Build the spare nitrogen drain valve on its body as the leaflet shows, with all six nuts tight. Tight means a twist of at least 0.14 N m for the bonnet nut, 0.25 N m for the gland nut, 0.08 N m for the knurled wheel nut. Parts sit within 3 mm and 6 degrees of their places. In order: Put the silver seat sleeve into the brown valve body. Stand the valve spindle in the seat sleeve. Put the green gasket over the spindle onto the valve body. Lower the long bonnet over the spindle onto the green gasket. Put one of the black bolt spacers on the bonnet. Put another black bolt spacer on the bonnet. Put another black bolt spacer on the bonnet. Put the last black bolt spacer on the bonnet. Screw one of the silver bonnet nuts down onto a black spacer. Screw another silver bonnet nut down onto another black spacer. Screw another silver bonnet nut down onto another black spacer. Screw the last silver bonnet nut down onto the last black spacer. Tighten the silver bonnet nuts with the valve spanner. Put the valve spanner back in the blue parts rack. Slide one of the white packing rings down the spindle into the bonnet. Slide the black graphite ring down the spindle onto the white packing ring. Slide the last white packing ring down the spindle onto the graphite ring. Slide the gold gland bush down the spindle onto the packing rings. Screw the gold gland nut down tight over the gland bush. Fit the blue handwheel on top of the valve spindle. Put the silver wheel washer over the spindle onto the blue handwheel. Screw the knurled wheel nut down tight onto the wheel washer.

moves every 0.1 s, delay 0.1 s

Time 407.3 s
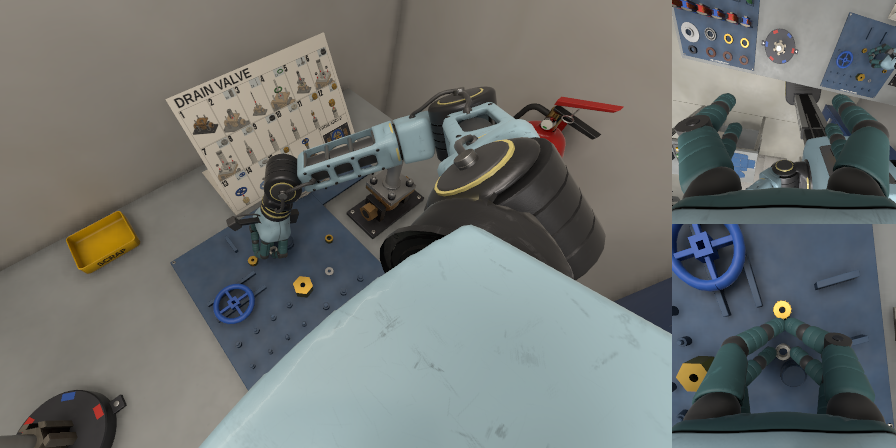C558 R461656334469594485457500591000t519495631i519508630m481514631r481483631e549577344 L397520239500600500561500579100t519558631i519442631m481442631r481558631e417498173 E448558

hold
hold
R502490500
R503481500
R509471503
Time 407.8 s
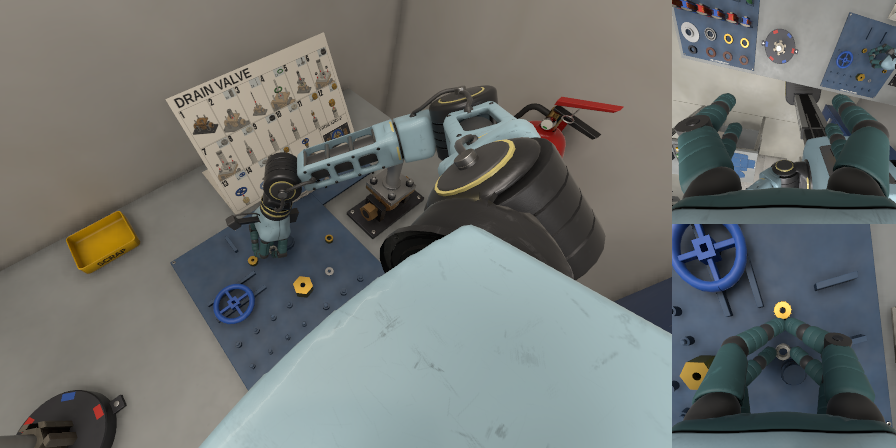C558 R461654334469594485458500591000t519495631i519508631m481514631r481483631e550575344 L397520239500600500561500579100t519558631i519442631m481442631r481558631e417498173 E448558

R516465506
R524460510
R529457513
R533457514500501500500
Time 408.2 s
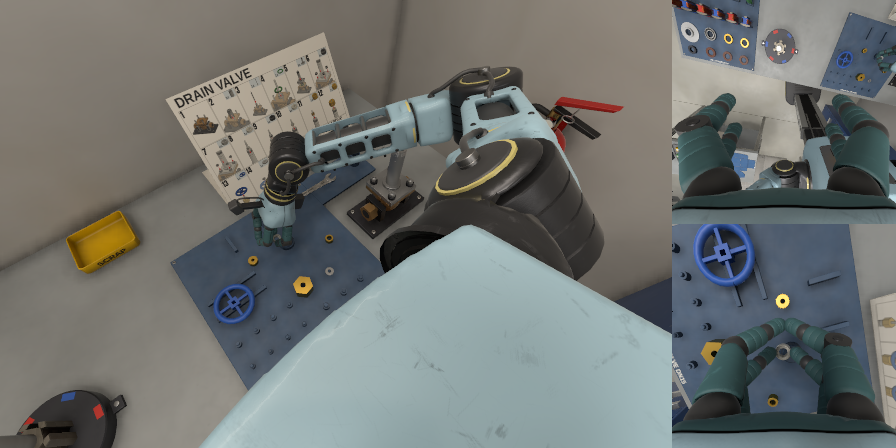C558 R467642336469594486458500591000t519495631i519508631m481514631r481483631e559566345 L397520239500600500561500579100t519558631i519442631m481442631r481558631e417498173 E448558

R534457515500502500500
R534457515499503500500
R534457515499504499500
R533457516499505499500
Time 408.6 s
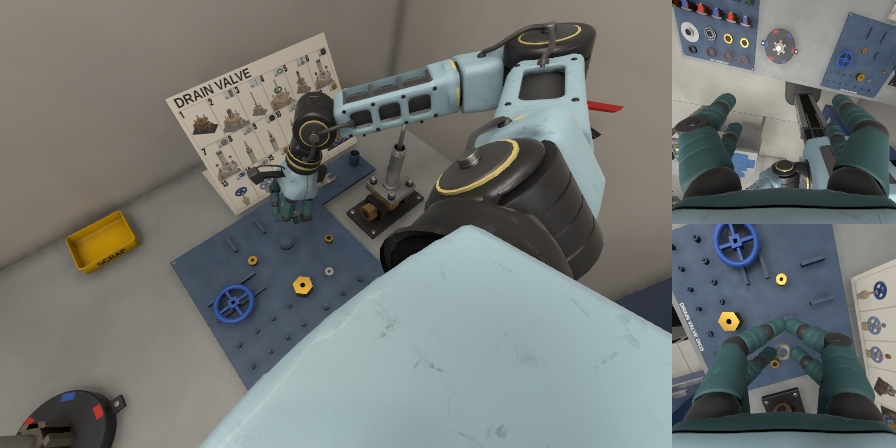C558 R478626342468594487460499592000t519495631i519508631m481514631r481483631e570550341 L397520239500600500561500579100t519558631i519442631m481442631r481558631e417498173 E448558

R533457516500506499500
R533456516500506500500
R533456516500506500500
R533456517499507500500
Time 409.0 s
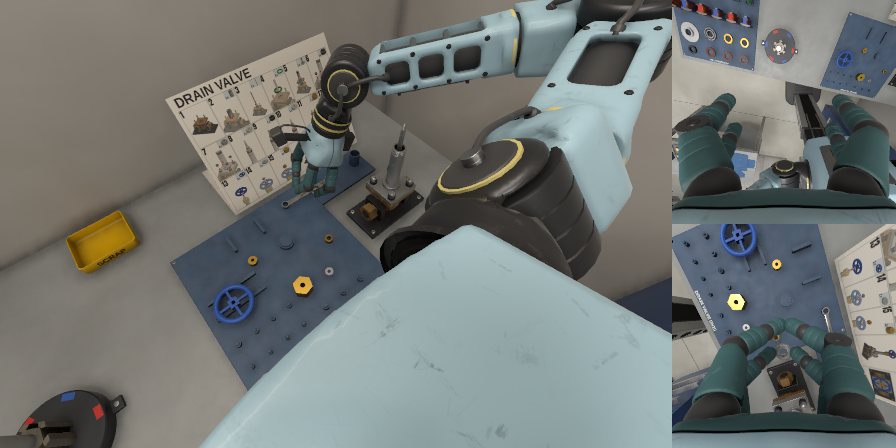C558 R490611348467594489467499594000t519495631i519508631m481514631r481483631e580535333 L397520239500600500561500579100t519558631i519442631m481442631r481558631e417498173 E448558

R532456517499507499500
R532457518499507499500e518484473
R533458518500506500500
R535460520500506500500
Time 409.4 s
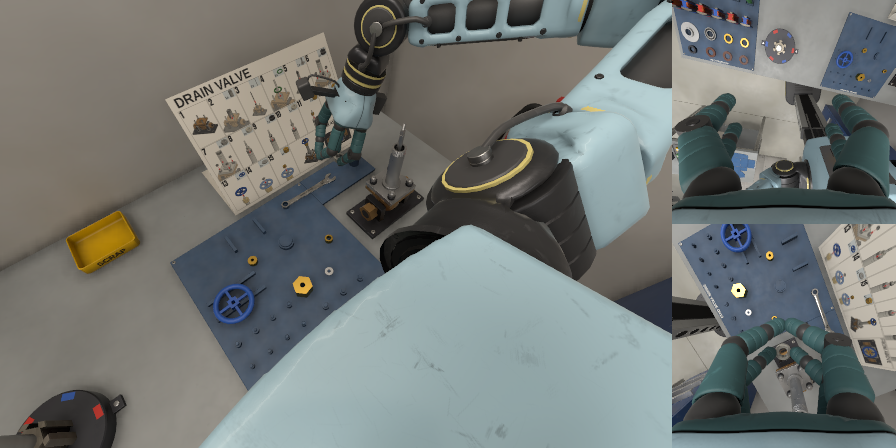C558 R501596354467594492475500597000t519495631i519508631m481514631r481483631e587528322 L397520239500600500561500579100t519558631i519442631m481442631r481558631e417498173 E448558

R538463520500505500500
R541470522499504499500
R542479522499503499500
R542490522
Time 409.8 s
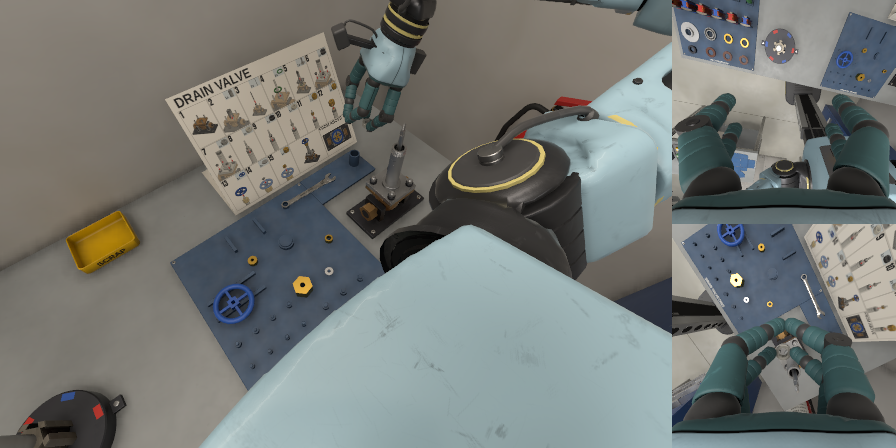C558 R514584362466594493481500598000t519495631i519508631m481514631r481483631e591525314 L397520239500600500561500579100t519558631i519442631m481442631r481558631e417498173 E448558

R539500520500501500500
R532508516
R524513511
R514514506
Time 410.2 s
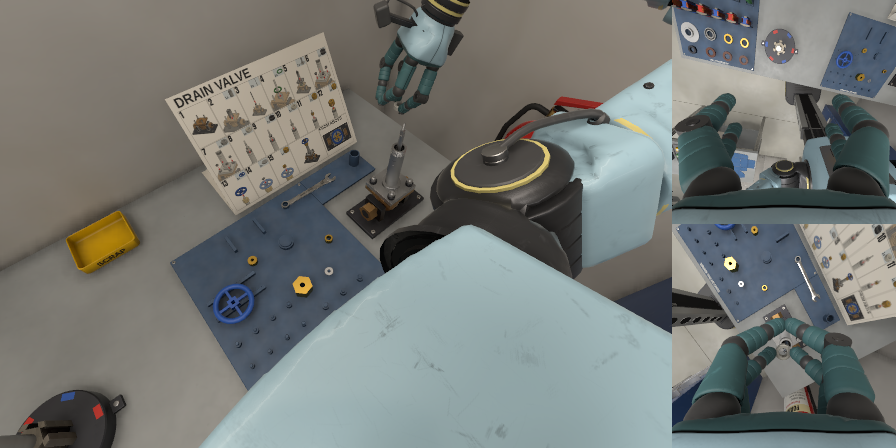C558 R527584369466594493482500598000t519495631i519508631m481514631r481483631e592526312 L397520239500600500561500579100t519558631i519442631m481442631r481558631e416498173 E448558

R506513502
R502509499
R501506498
hold
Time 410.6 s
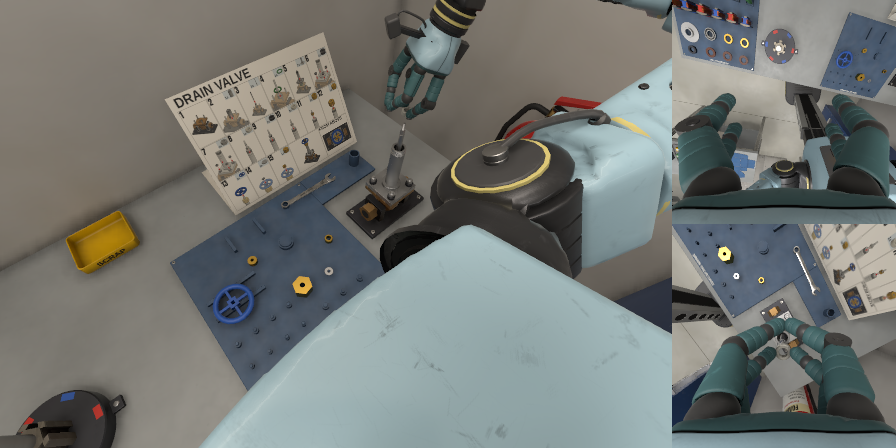C558 R529588370466594493482501598000t519495631i519508631m481514631r481483631e592526312 L397520239500600500561500579100t519558631i519442631m481442631r481558631e417498173 E448558

hold
hold
hold
R500504498
R500509498
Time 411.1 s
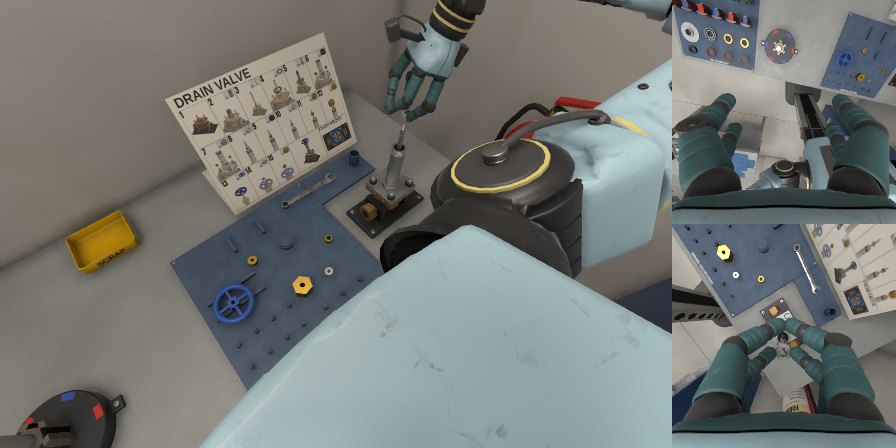C558 R530589370466594493482500598000t519495631i519508631m481514631r481483631e592526312 L397520239500600500561500579100t519558631i519442631m481442631r481558631e416498173 E448558

R500512498
R500512498
R500513498
R501516498
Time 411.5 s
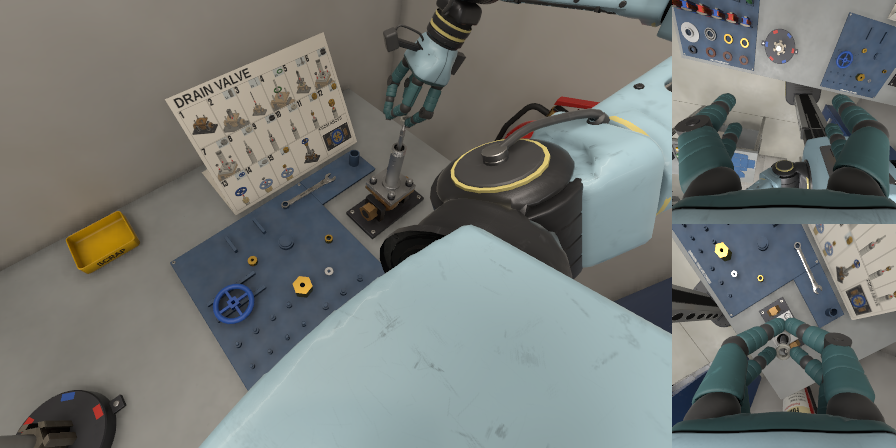C558 R529593370466594493482500598000t519495631i519508631m481514631r481483631e592527313 L397520239500600500561500579100t519558631i519442631m481442631r481558631e417498173 E448558

R501520498
R501522499
R501522499
R501520499
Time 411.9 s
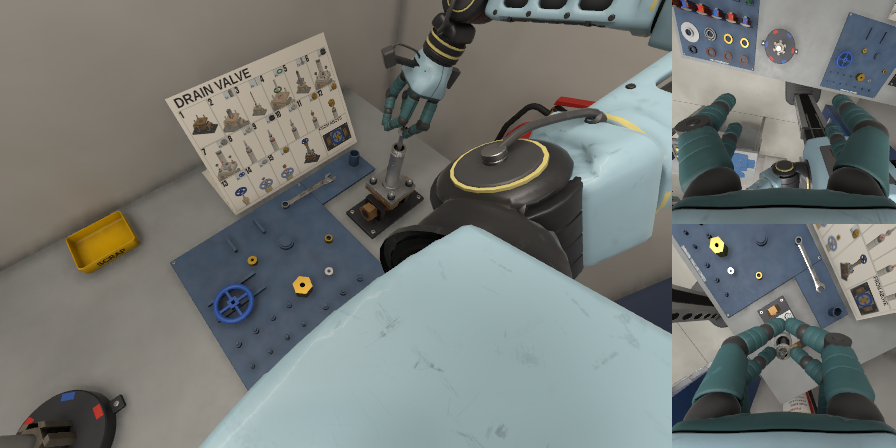C558 R530601370466594493482501598000t519495631i519508631m481513630r481484631e591528314 L397520239500600500561500579100t519558631i519442631m481442631r481558631e417498173 E448558

R501517499
R500514499
R500511499m500499500
R500509499
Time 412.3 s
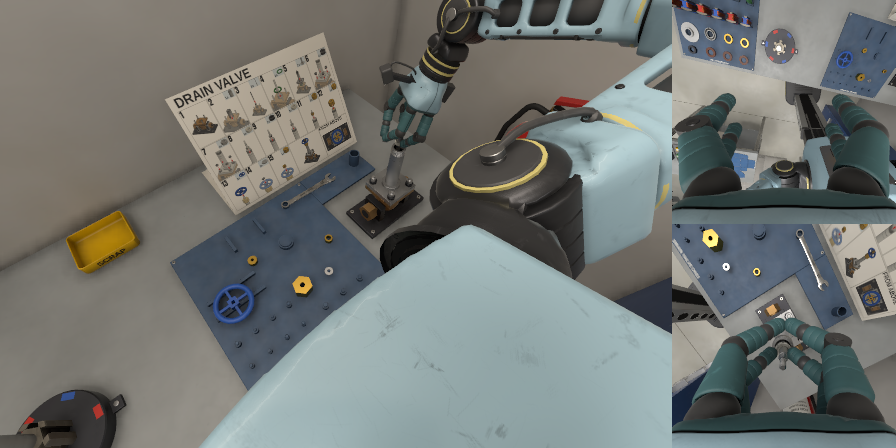C558 R530607370466594493482500598000t519495631i519508631m481511630r481484630e591529316 L397520239500600500561500579100t519558631i519442631m481442631r481558631e416498173 E448558

hold
hold
hold
R500499499t500501499
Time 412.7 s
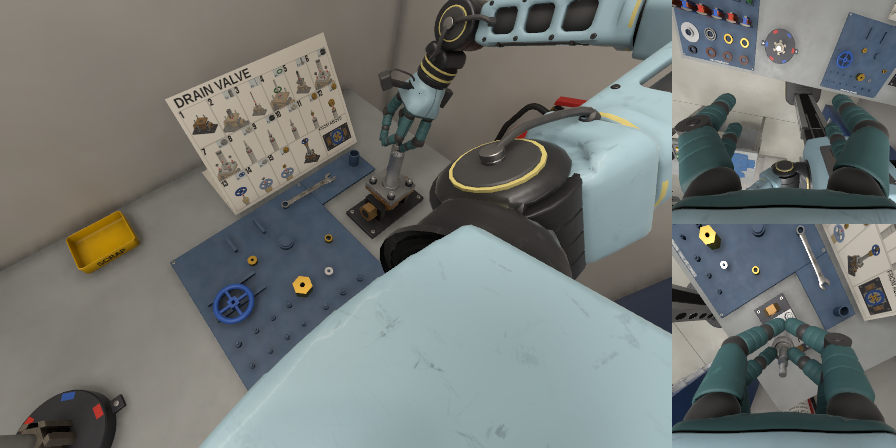C558 R530608370467594494482500598000t519495631i519508631m481511630r481484630e591529316 L397520239500600500561500579100t519558631i519442631m481442631r481558631e416498173 E448558

R500496499t500497500i500501500m500502501r500502500
R500488499t500489500i500509500m500507501r500497500
R500478499t500484500i500514500m500510501r500494500
R501466499m500509501r500494501
R501459498
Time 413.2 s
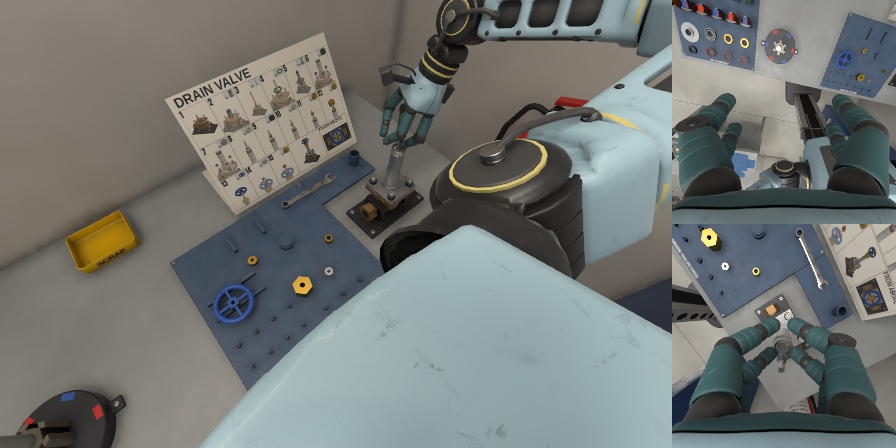C558 R530603370466594494482500598017t519483631i519516631m481517631r481481630e591527314 L397520239500600500561500579100t519558631i519442631m481442631r481558631e417498173 E448558

R499460497m500503500
R497465495
R490474492r500499500
R483483487500501499500
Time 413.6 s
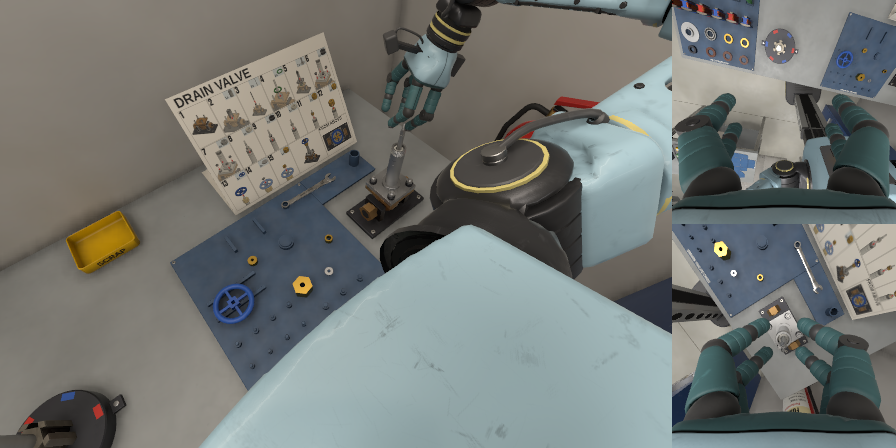C558 R529590369467594494482500598027t519478631i519522631m481522631r481479631e592525312 L397520239500600500561500579100t519558631i519442631m481442631r481558631e416498173 E448558

R476495482500503498500
R470507478500504496500
R466524475500506495500
R463539475501508493500e487502525
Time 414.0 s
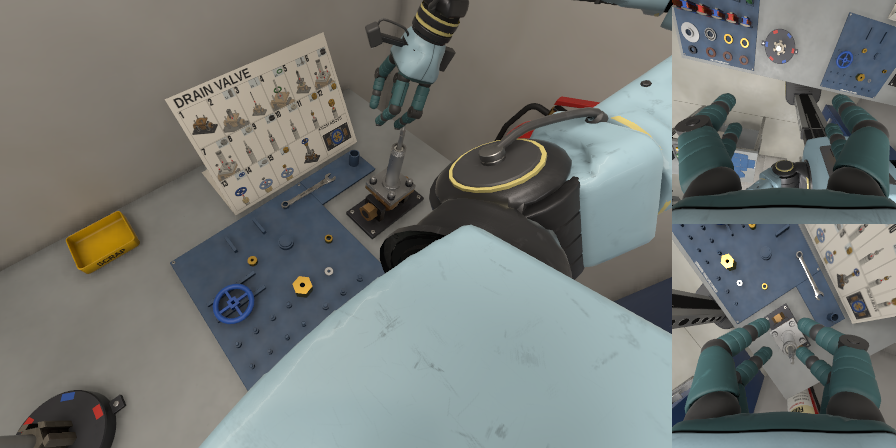C558 R520589364470595495486501599028t519478631i519522631m481522631r481478631e590524314 L397520239500600500561500579100t519558631i519442631m481442631r481558631e416498173 E448558

R463551475501509491500
R463559477501511490500
R466565478501512489500
R468568479501512489500
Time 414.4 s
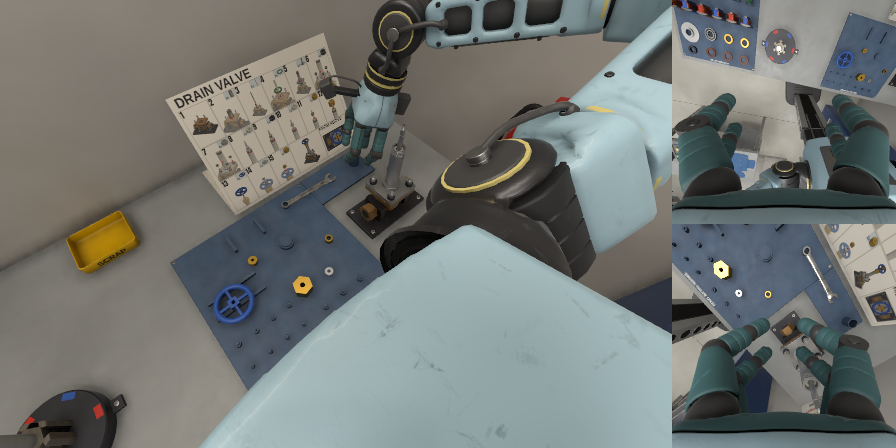C558 R507608356481598499498501600028t519478631i519522631m481522631r481478631e582530329 L397521239500600500561500579100t519558631i519442631m481442631r481558631e417498173 E448558

R471569479500511490500
R474568480500511491500
R478564482500509492500
R482558485501507493500
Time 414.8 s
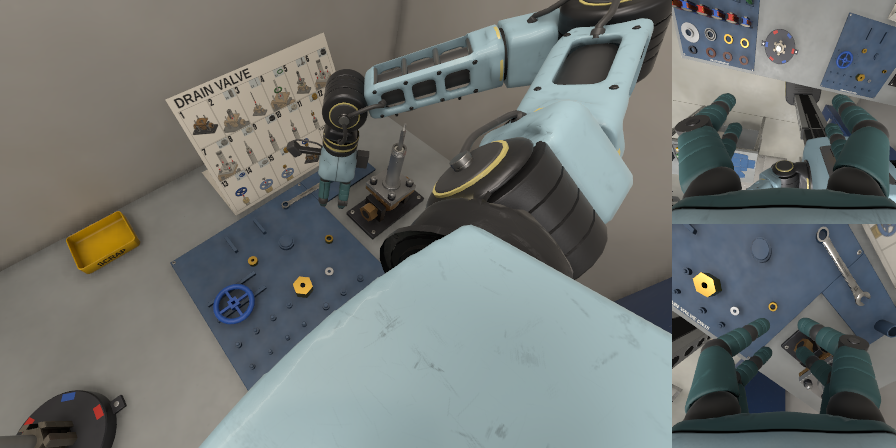C558 R498633349494600499511501599028t519478631i519522631m481522631r481478631e570552341 L397520239500600500561500579100t519558631i519442631m481442631r481558631e417498172 E448558

R487549488501505495500
R491541490
R495531494
R498522496
